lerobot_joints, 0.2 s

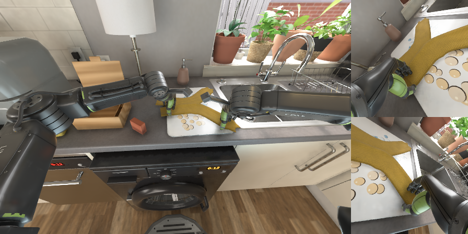R joints 110 54 -104 126 -118 89 -84, 459 -231 21, 3 -2 -100, 91 -41 4, 40, tips 15 20 124, 21 74 126, 4 75 125, -12 76 122, -28 77 109. L joints 94 21 -87 93 61 -73 60, 556 -7 21, 3 -1 -100, -96 27 -4, 33, tips 15 -25 123, 21 -72 125, 4 -75 125, -12 -75 122, -27 -77 109. Torso joints 319. Base. Head -3 42. Camera 106 -6 385, 74 -4 -67, -5 -100 0
{"right_j1.pos": 110.4, "right_j2.pos": 54.3, "right_j3.pos": -104.0, "right_j4.pos": 126.0, "right_j5.pos": -117.8, "right_j6.pos": 89.1, "right_j7.pos": -83.9, "right_grip.pos": 42, "right_thumb_x.pos": 15.4, "right_thumb_y.pos": 19.6, "right_thumb_z.pos": 124.5, "right_index_x.pos": 21.0, "right_index_y.pos": 74.4, "right_index_z.pos": 125.6, "right_middle_x.pos": 4.1, "right_middle_y.pos": 74.6, "right_middle_z.pos": 125.1, "right_ring_x.pos": -12.4, "right_ring_y.pos": 75.5, "right_ring_z.pos": 121.8, "right_little_x.pos": -27.6, "right_little_y.pos": 77.3, "right_little_z.pos": 109.4, "left_j1.pos": 94.3, "left_j2.pos": 20.5, "left_j3.pos": -87.3, "left_j4.pos": 92.6, "left_j5.pos": 60.9, "left_j6.pos": -72.7, "left_j7.pos": 60.5, "left_grip.pos": 34, "left_thumb_x.pos": 15.5, "left_thumb_y.pos": -25.1, "left_thumb_z.pos": 123.3, "left_index_x.pos": 20.9, "left_index_y.pos": -71.6, "left_index_z.pos": 124.9, "left_middle_x.pos": 4.1, "left_middle_y.pos": -74.5, "left_middle_z.pos": 124.5, "left_ring_x.pos": -12.4, "left_ring_y.pos": -75.1, "left_ring_z.pos": 121.7, "left_little_x.pos": -27.4, "left_little_y.pos": -77.5, "left_little_z.pos": 108.9, "t1.pos": 319.2, "forward.pos": 0.0, "left.pos": 0.0, "turn_left.pos": 0.0, "pan.pos": -3.1, "tilt.pos": 42.0}

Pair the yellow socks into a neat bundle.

{"right_j1.pos": 110.3, "right_j2.pos": 54.2, "right_j3.pos": -104.1, "right_j4.pos": 126.0, "right_j5.pos": -118.0, "right_j6.pos": 89.0, "right_j7.pos": -83.8, "right_grip.pos": 43, "right_thumb_x.pos": 14.4, "right_thumb_y.pos": 18.7, "right_thumb_z.pos": 124.4, "right_index_x.pos": 20.9, "right_index_y.pos": 74.6, "right_index_z.pos": 125.6, "right_middle_x.pos": 4.1, "right_middle_y.pos": 74.8, "right_middle_z.pos": 125.1, "right_ring_x.pos": -12.5, "right_ring_y.pos": 75.3, "right_ring_z.pos": 121.7, "right_little_x.pos": -27.6, "right_little_y.pos": 76.8, "right_little_z.pos": 109.5, "left_j1.pos": 94.3, "left_j2.pos": 20.6, "left_j3.pos": -87.3, "left_j4.pos": 92.6, "left_j5.pos": 60.9, "left_j6.pos": -72.7, "left_j7.pos": 60.4, "left_grip.pos": 42, "left_thumb_x.pos": 15.4, "left_thumb_y.pos": -18.7, "left_thumb_z.pos": 124.2, "left_index_x.pos": 20.9, "left_index_y.pos": -74.4, "left_index_z.pos": 125.5, "left_middle_x.pos": 4.1, "left_middle_y.pos": -74.3, "left_middle_z.pos": 125.2, "left_ring_x.pos": -12.5, "left_ring_y.pos": -74.9, "left_ring_z.pos": 121.7, "left_little_x.pos": -27.4, "left_little_y.pos": -77.5, "left_little_z.pos": 108.9, "t1.pos": 319.2, "forward.pos": -0.1, "left.pos": 0.1, "turn_left.pos": 0.0, "pan.pos": -3.0, "tilt.pos": 42.0}
